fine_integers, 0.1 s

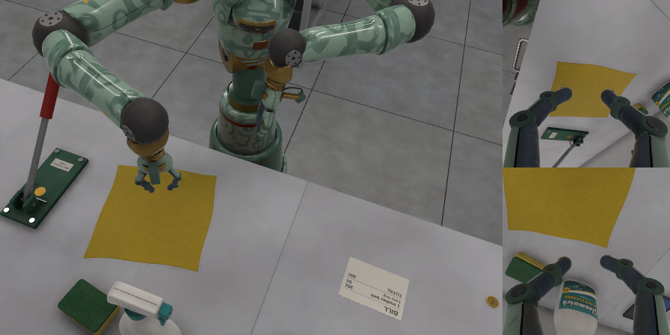R 372 -342 194, 0 0 -100, 26 97 0, 22, tips 0 -17 97, 0 16 96. L 315 -122 202, 10 -28 -95, 94 -29 19, 22, tips 0 17 96, 0 -16 97. Camera 804 -387 825, -53 27 -81, 40 91 4
37182,-34164,19434,4095,31113,3,2154,0,-1681,9661,0,1563,9638,31514,-12223,20203,23150,16605,-1182,2178,0,1677,9636,0,-1591,9703

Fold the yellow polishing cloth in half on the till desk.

38018,-33977,17928,4612,31063,16,2231,0,-1706,9668,0,1627,9649,30999,-13470,18548,21500,18207,-1266,2252,0,1703,9642,0,-1652,9714
